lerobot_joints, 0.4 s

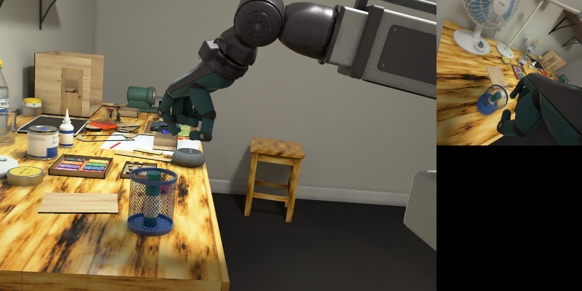R joints -81 98 15 -22 -69 38, 191 575 920, -1 -1 -100, 70 71 -1, 12, tips 17 26 104, 17 68 105, 7 36 87, -9 32 78, -19 32 71. Torso joints 551. Camera -513 596 1082, 97 -11 -23, -9 -99 11
{"j1.pos": -81.0, "j2.pos": 98.2, "j3.pos": 15.5, "j4.pos": -21.8, "j5.pos": -68.7, "j6.pos": 38.2, "grip.pos": 13, "thumb_x.pos": 17.3, "thumb_y.pos": 25.6, "thumb_z.pos": 104.2, "index_x.pos": 17.4, "index_y.pos": 68.4, "index_z.pos": 105.4, "middle_x.pos": 6.5, "middle_y.pos": 36.4, "middle_z.pos": 86.7, "ring_x.pos": -9.0, "ring_y.pos": 31.8, "ring_z.pos": 78.1, "little_x.pos": -18.9, "little_y.pos": 32.2, "little_z.pos": 70.8, "t1.pos": 551.4}

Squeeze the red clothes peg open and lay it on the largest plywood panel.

{"j1.pos": -68.2, "j2.pos": 93.9, "j3.pos": 32.8, "j4.pos": -3.7, "j5.pos": -57.0, "j6.pos": 6.3, "grip.pos": 9, "thumb_x.pos": 17.2, "thumb_y.pos": 26.7, "thumb_z.pos": 103.4, "index_x.pos": 17.5, "index_y.pos": 67.3, "index_z.pos": 104.5, "middle_x.pos": 5.5, "middle_y.pos": 36.4, "middle_z.pos": 86.7, "ring_x.pos": -9.0, "ring_y.pos": 30.8, "ring_z.pos": 78.1, "little_x.pos": -17.9, "little_y.pos": 32.2, "little_z.pos": 70.8, "t1.pos": 551.4}
